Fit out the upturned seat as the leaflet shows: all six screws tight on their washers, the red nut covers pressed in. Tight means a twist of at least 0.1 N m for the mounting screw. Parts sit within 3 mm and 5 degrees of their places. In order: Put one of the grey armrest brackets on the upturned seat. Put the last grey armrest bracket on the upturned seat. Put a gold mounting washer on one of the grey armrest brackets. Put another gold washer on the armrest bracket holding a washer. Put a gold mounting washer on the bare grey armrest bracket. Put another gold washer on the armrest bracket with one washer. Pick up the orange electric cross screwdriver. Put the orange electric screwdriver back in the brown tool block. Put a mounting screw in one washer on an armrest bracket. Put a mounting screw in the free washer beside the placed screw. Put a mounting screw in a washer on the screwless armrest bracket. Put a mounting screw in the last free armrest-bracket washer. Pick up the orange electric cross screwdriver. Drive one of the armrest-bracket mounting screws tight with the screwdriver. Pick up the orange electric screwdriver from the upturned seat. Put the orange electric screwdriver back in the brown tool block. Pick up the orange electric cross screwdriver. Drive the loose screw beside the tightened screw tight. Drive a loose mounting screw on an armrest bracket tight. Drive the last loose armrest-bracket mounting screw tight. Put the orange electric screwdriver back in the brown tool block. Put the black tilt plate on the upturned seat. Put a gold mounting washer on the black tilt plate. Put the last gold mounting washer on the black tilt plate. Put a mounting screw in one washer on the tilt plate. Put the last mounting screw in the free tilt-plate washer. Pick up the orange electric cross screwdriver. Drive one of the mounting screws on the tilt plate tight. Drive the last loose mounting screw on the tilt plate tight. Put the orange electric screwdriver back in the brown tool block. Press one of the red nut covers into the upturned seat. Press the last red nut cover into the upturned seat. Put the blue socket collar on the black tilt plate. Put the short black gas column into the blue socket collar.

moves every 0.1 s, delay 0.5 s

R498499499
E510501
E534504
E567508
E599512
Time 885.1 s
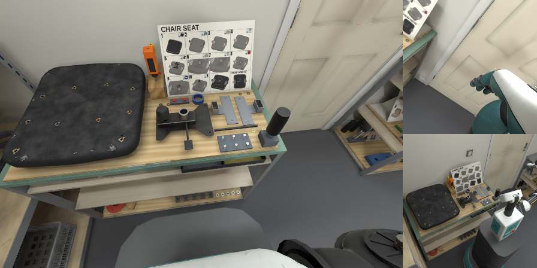C555 R650554344499600500485500599096t515488623i521606624m504606625r487607622l472604602e624546258 E492552

E621515
E627516
E618515
E592512
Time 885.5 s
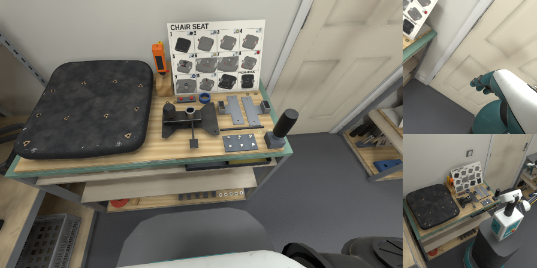C555 R656554337499600500491500600096t515488623i521606624m504606625r487607622l472604602e625546253 E496553

E557507
hold
hold
hold
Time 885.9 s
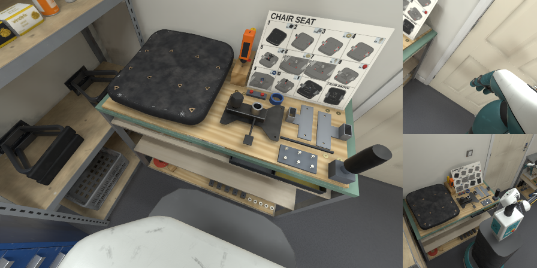C558 R685554258499600501536500593096t515488623i521606624m504606625r487607622l472604602e620547196 E525556

hold
hold
hold
E498500
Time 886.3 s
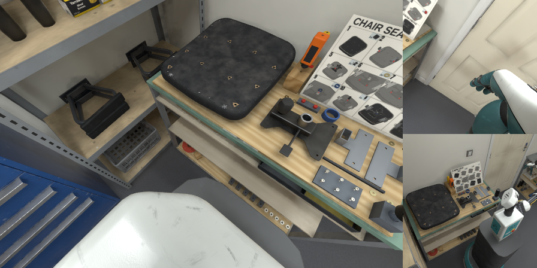C561 R682553197500600501563500578096t515488623i521606624m504606625r487607622l472604602e602545159 E540558

E484498
E457494
E423490
E391486
E370483
E361481
E365482
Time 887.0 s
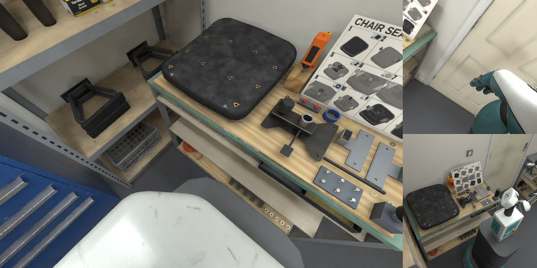C561 R682553196500600501564500577096t515488623i521606624m504606625r487607622l472604602e601545159 E539558

E382484
E411488
E447493
hold
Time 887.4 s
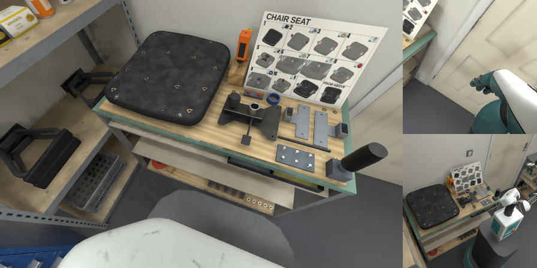C558 R685555261499600501534500594096t515488623i521606624m504606625r487607622l472604602e621547199 E516555

hold
hold
hold
hold
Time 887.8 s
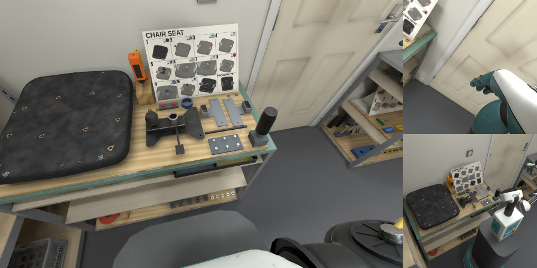C554 R642555355499600500478500597096t515488623i521606624m504606625r487607622l472604602e622546268 E485551

hold
B500500501
B501500508
B503499522
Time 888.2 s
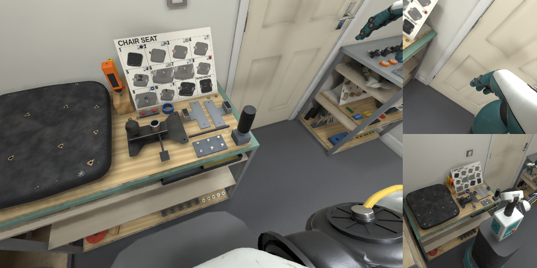C553 R625557375499600500464500593096t515488623i521606624m504606625r487607622l472604602e617549286 E480550

R498499499 B506498537
B508498550
B509498560
B510498567
B511498570
B511498570
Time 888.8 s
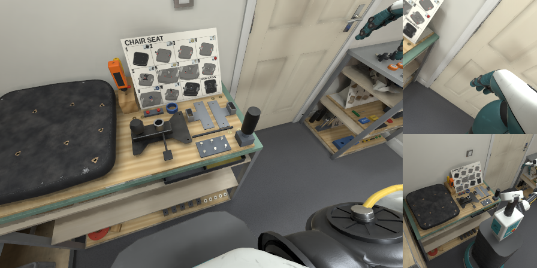C553 R622556376499600500464499593096t515488623i521606624m504606625r487607622l472604602e616548286 E480550

B510498566
B509498557
B507499545
B505499532
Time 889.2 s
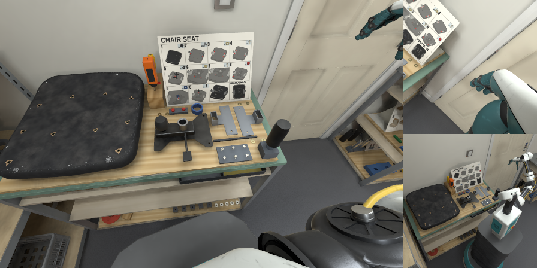C553 R621557374499600500463500593096t515488623i521606624m504606625r487607622l472604602e615549281 E480550

B502499517
hold
hold
hold
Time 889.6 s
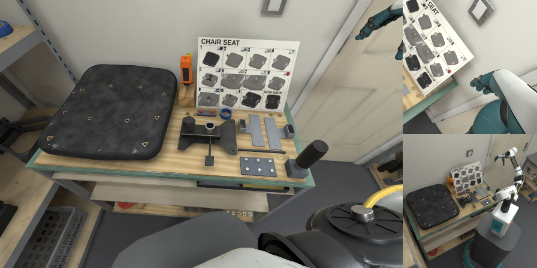C553 R624554372499600500463500593096t515488623i521606624m504606625r487607622l472604602e619546280 E480550

hold
hold
hold
Rr500498500
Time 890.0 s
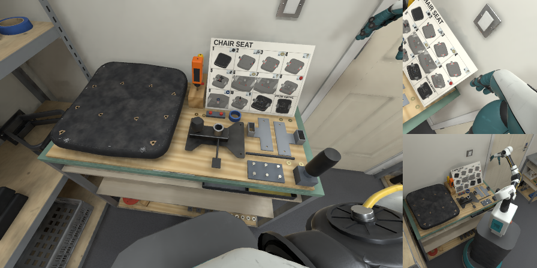C553 R625554373499600500465500594096t515488623i521606624m504606625r487607622l472604602e616546284 E480550

Ri501500500m501500500r500475500l501490505
Ri502500500m502500500r501445484l504460505
Rr502440459l507438484
Ri502500500r502461446l506447457
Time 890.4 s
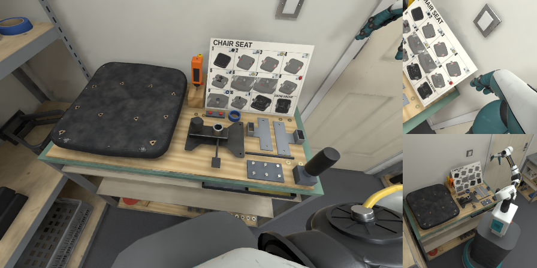C553 R624554374499600500465500594096t515488623i521606624m504606625r487607622l472604602e616546285 E480550

Rr502487462l503475456
Rl500497472
Rr500500495l500501493
R499500498500499500500t500506501i500491501m500493500r500500498l500501496
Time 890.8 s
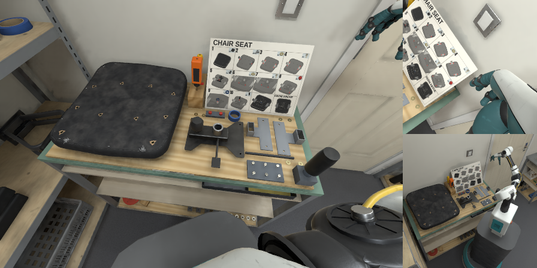C553 R624554373499600500465500594096t515488623i522605624m505606625r488565615l474578610e616546285 E480550

R498504498500497500500t500512501i500485501m500488500e502492495
Rt500513501i500486500m500488500
R498501498t500513500i500489500m500488500l501500499
Rt500512500i500495500m500488500
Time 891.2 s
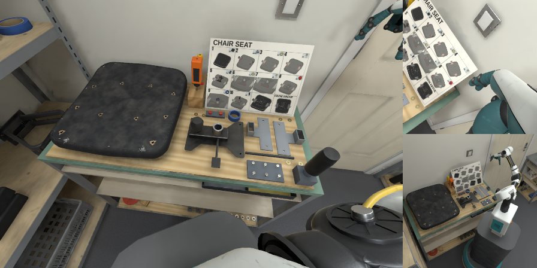C553 R624554373499600500465500594096t515488623i524605624m506606625r490540568l478539562e616546285 E480550

R498499499500500500500t500506500i500494500m500494500
Rt500505500m500495500
Rt500505500i500498500m500499500
Rt500513499i499495500m500494499r500500497l500500498
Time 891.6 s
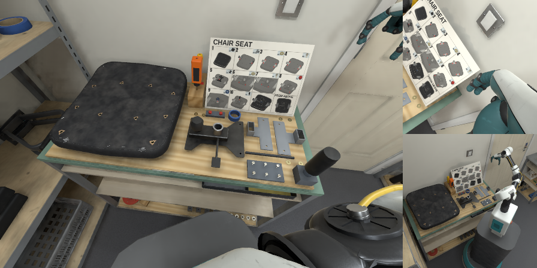C553 R624555373499600499462500593077t515500624i524590625m506594625r490540566l478539560e617544283 E480550

Rt500503500i500497500m500498500r500500499l500499500 B500499500
Rt500497500i500501500r500500501l500500501 B497495498
Ri500502500l500500501 B493488493
Ri500502500r500500501 B490481489
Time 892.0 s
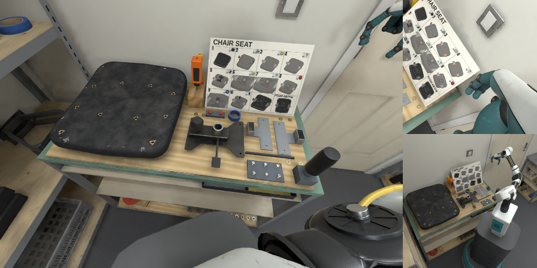C553 R624555373499600500462500593060t515509624i524583625m506585625r490540566l479539559e617544283 E480550

B487475486
B485471484
B485471484
B486474485
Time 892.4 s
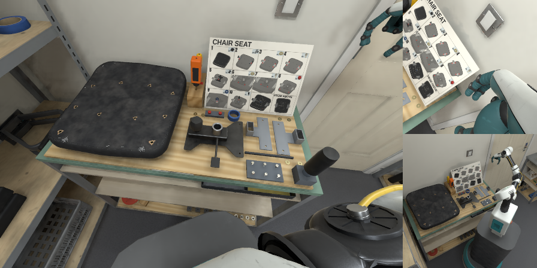C553 R625555373499600499463500593054t515513624i524582625m506582625r490540566l479539560e618544283 E480550

B488478488
B492485491
R496498498 B496493496
hold
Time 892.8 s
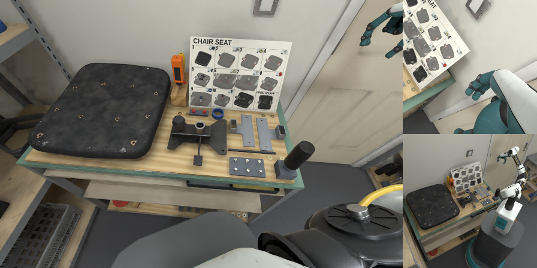C554 R628558368499600500464500593057t515511624i523583625m506582625r490540566l479539560e616546278 E480550

hold
hold
hold
hold
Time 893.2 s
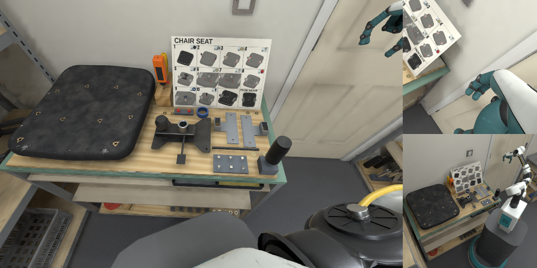C553 R623556371499600500463500593057t515511624i523583625m506582625r490540566l479539560e614545281 E480550

hold
hold
hold
R498499498
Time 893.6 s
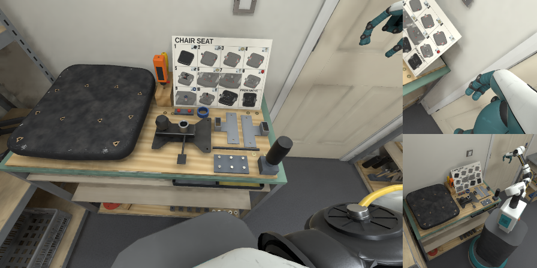C554 R624555373499600500463500593057t515511624i523583625m506582625r490540566l479539560e616544283 E480550

R495502500500498499500
R489506502500494498500e500501501
R480513505501489497500e500500500
R473519507501485497500e500500500
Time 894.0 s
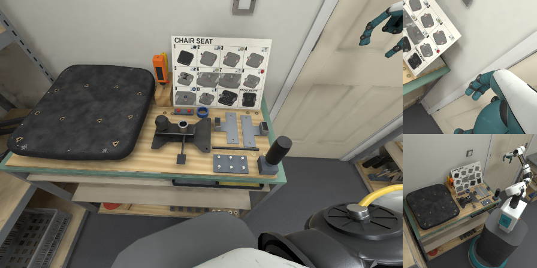C554 R624556373499600500463500593057t515511624i523583625m506582625r490540566l479539560e615544283 E480550

R465527507501482497500e499502502
R458532506501479497500e499500503
R454539503500477497500e499502502
R452542499500476499500e499501503
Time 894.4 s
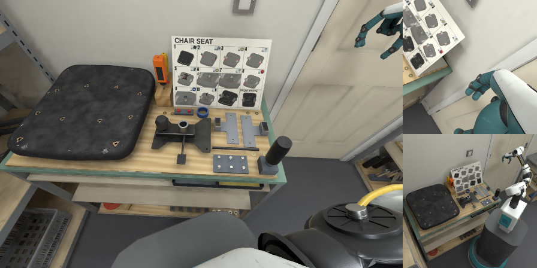C554 R621558374501600500458501591057t515511624i523583625m506582625r490540566l479539560e615545283 E480550

R452544494499476501500e499501503
R453545489499478502500e498502503
R458541486499481503500e499501502
R463540484498485504500e499504503
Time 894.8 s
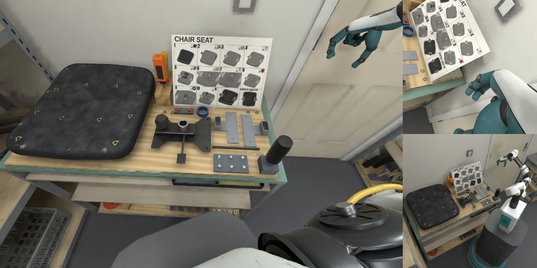C554 R609572376505600501435503576057t515511624i523583625m506582625r490540566l479539560e618546282 E480550

R472526486499489504500e499501503
R480518488499492503500e500501501
R488512491499495502500
R494505495
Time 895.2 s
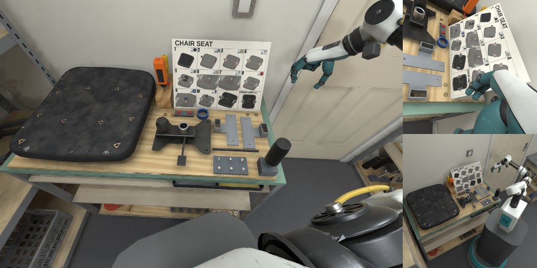C553 R587590376505600502415503552057t515511624i523583625m506582625r490540566l479539560e615545284 E480550

hold
hold
hold
hold
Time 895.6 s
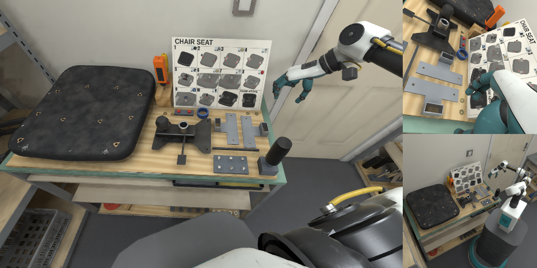C553 R577601370500600500408500538057t515511624i523583625m506582625r490540566l479539560e615544285 E480550

R499497499e499493499
R498496499
Re500492500
Re501495500
Re501495500
Re501495500
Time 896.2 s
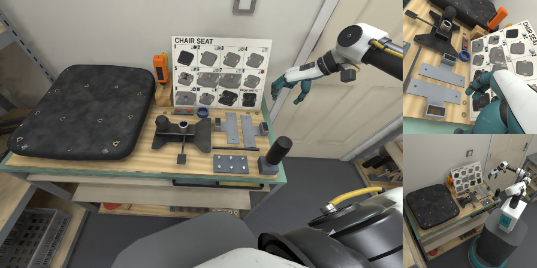C554 R576601370499600499407500538057t515511624i523583625m506582625r490540566l479539560e615545285 E480550

Re500494500
Re500494500
hold
R499503498500498500500e501517499
R498510497500496500500
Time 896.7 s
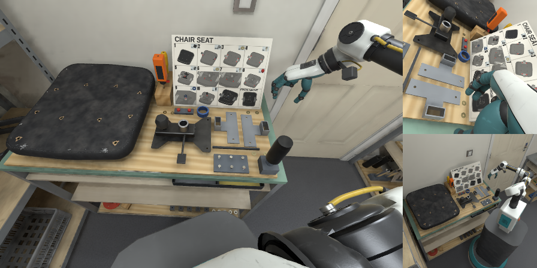C554 R578603368499600499407500537057t515511624i523583625m506582625r490540566l479539560e617546284 E480550

R494521496500493500500
R491529495501490499500
R489536495500488499500
R489538495500487499500
R489536496500487500500
R491531497500489500500
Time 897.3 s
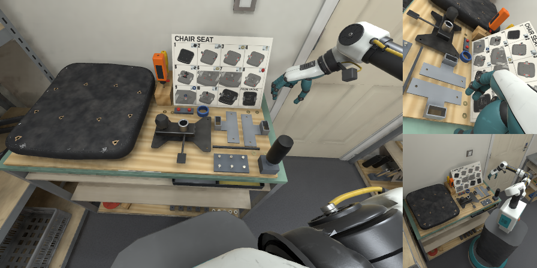C554 R578604368499600499406499535057t515511624i523583625m506582625r490540566l479539560e618551284 E480550

R493524498500491500500
R495518499500494499500
R497510499501496499500
hold
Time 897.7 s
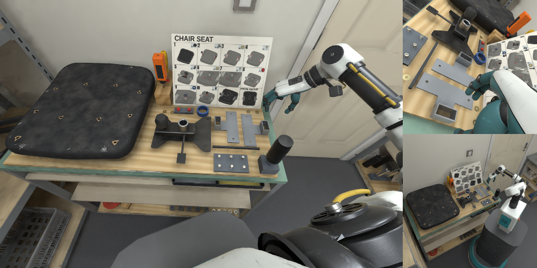C554 R574618367500600500402500520057t515511624i523583625m506582625r490540566l479539560e613573286 E480550

hold
hold
R499499499
R499501499
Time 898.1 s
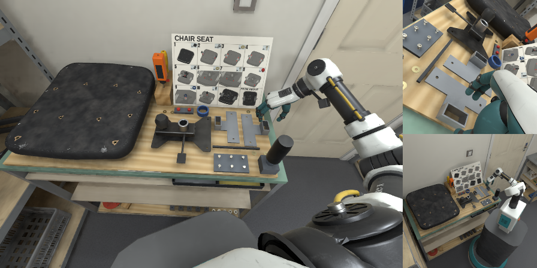C554 R572629366500600499400500506057t515511624i523583625m506582625r490540566l479539560e607587288 E480550

R499504499
R499505499
R499505499
R499504499
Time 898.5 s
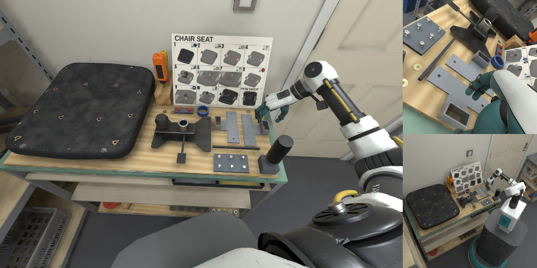C554 R571631366500600500400500505057t515511624i523583625m506582625r490540566l479539560e606588288 E480550

R499504498499500501500
R499504498
R499504499500500500500
R499504499
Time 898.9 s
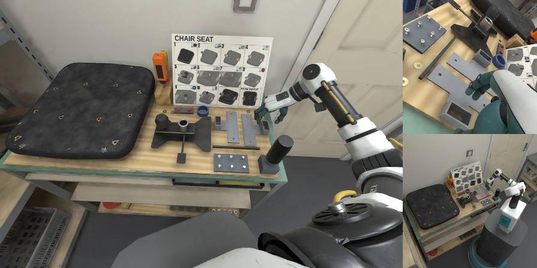C554 R571633366500600500400500505057t515511624i523583625m506582625r490540566l479539560e605589288 E480550

R499504499
R499504499
R499505499
R499505499
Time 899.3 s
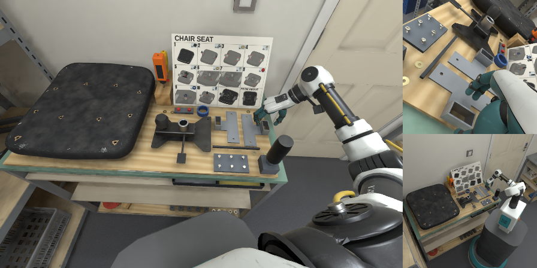C554 R571635366499600499400499505057t515511624i523583625m506582625r490540566l479539560e604591288 E480550

R500504499
R500504499
R499504499
R499504499
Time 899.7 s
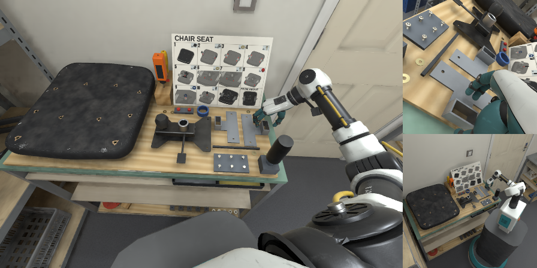C554 R571638366500600499400500505057t515511624i523583625m506582625r490540566l479539560e604592288 E480550

R499504498500500501500
R500503498
R500501499500500500500
hold
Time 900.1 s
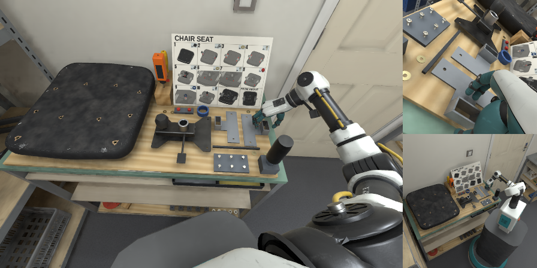C554 R571640366500600499400500505057t515511624i523583625m506582625r490540566l479539560e603593288 E480550

R499498499
hold
Rt500505500i500495500m501495500
Rt500506500
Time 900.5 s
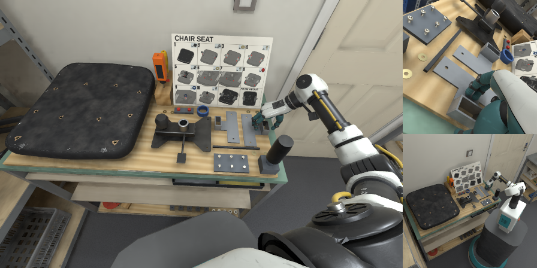C554 R571643366499600499400499505057t515511624i523583625m506582625r490540566l479539560e602595288 E480550

Ri500495500m500495500
Rt500504500i500495500m500495500
Rt500504500i500495500m500495500
Rt500504500i500495500m500495500
Rt500504500i500495500m500495500
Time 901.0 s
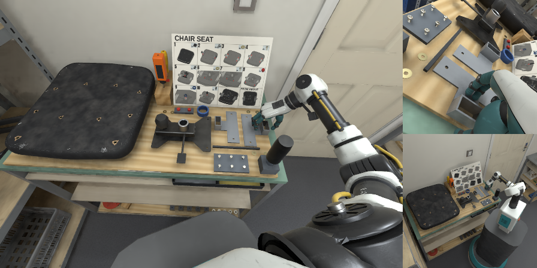C554 R571643366499600499400499505055t515511624i523582625m506582625r490540566l479539560e602595288 E480550

Rt500504500i500495500m500495500
Rt500504500i500495500m500495500
Rt500504500i500495500m500495500
Rt500504500i500495500m500495500
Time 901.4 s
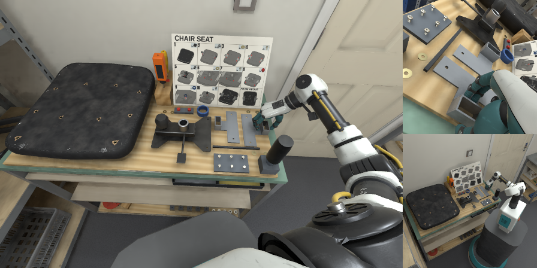C554 R571643366499600499400499505042t515518624i523575625m506575625r490540566l479539560e602595288 E480550

Rt500504500i500495500m500495500
Rt500504500i500499500m500500499
Rt500511498i499495499m500495498r500500499l500500499
Rt502523492i499490496m499489495r500500497l500500497
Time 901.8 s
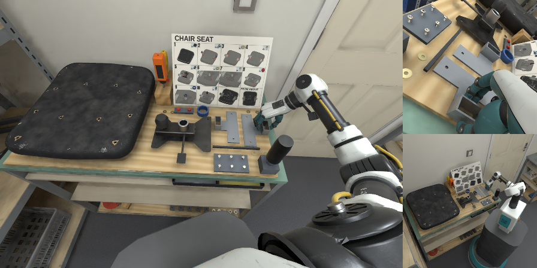C554 R571643366499600499400499505031t515522624i523569625m506568625r490540566l479539560e602595288 E480550

Rt503533487i498483494m499483493l501500497
Rr500500497
Rt503532487i497483494m499483493r500500497l501501498
Rr500500497l501501498
Rr500500497l500500498
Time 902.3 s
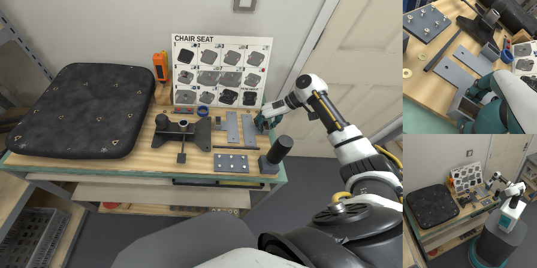C554 R571643366499600499400499505024t515526625i523565626m507565625r490540566l479539559e602595288 E480550

Rr500500497l500500498
hold
R499495499r500501498l500501498
R499490499
R499483500
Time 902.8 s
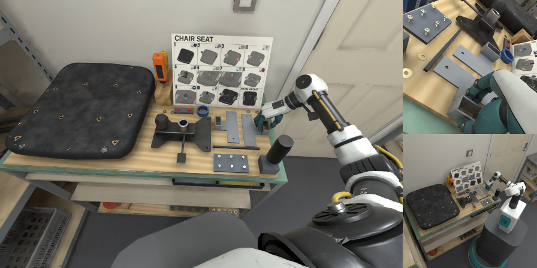C554 R571643366499600499400499505022t515527624i523564625m506564625r490540561l479540555e602595288 E480550

R499476500i499482494r499501498l500501499
R498470499
R497467499
R496467499r500502499
R497468499
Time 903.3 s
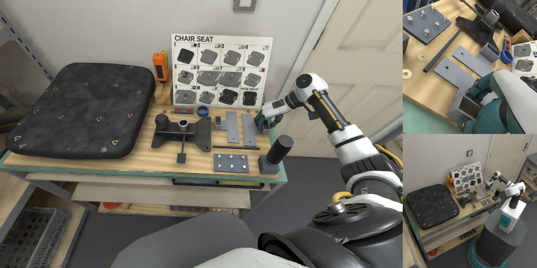C554 R571641366499600499400499505022t515528624i523565625m506565625r491540558l479541552e602594288 E480550

R497468499
R496468499
R496470499
R497472499
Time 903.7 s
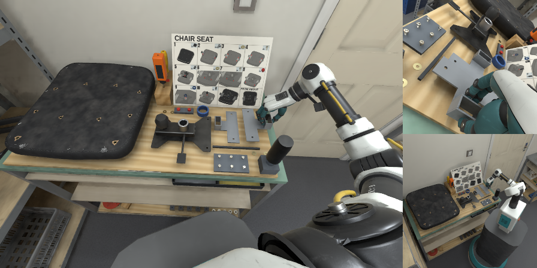C554 R571631366500600499400500505022t515528624i524564625m506565626r490541556l478542551e605589289 E480550

R498477499
R498482499
R498488499
R499493499
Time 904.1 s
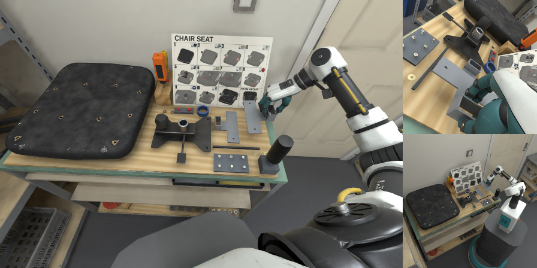C554 R569619366500600499400500505022t515528624i524564625m506565626r490543556l478542551e607583290 E480550

hold
hold
hold
hold
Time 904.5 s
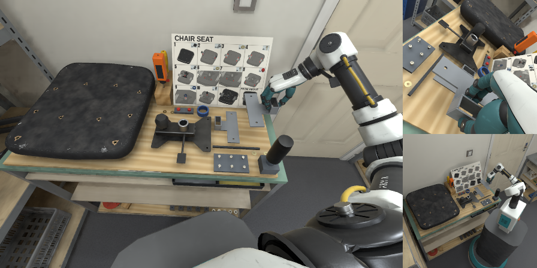C554 R569610366500600499400500505022t515528624i524564625m506565626r490543556l478542551e607581292 E480550

B500500503
B500500514
B500499530
B500499545
B500499557
B501498564
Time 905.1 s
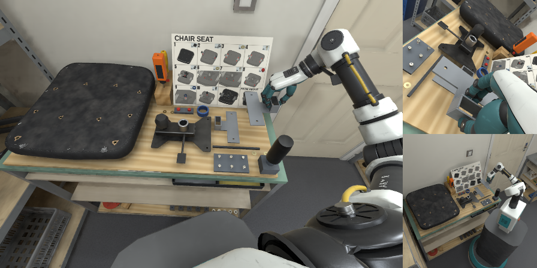C554 R569609366499600499400499505022t515528624i524564625m506565626r490543556l478542551e607580292 E480550

Rt504531488m499482492l500500499 B501498568
B500499565
B500499561
B500499549
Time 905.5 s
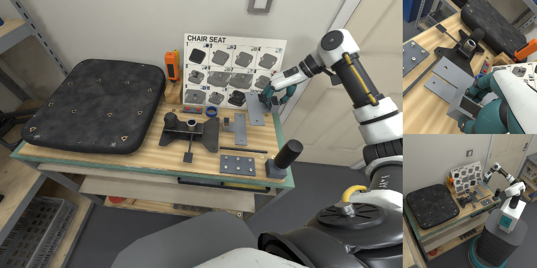C554 R566609368499600499400499503022t515528624i524564625m506565626r490543556l478542551e606580295 E480550

B500499535
B500499518
hold
hold
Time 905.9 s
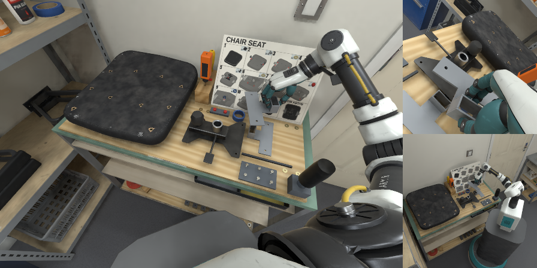C553 R564604370499600499400499503022t515528624i524564625m506565626r490543556l478542551e604575297 E480550

hold
hold
R498498499i497481493
R492498502500502500500
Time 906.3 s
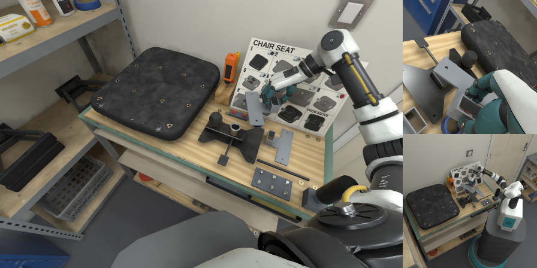C553 R569606363500600499400500505022t515528624i524564625m505564626r490543556l478542551e607577288 E480550

R484498505500503500500
R474497508500505500500
R467496510500507500500
R462496513501508500500
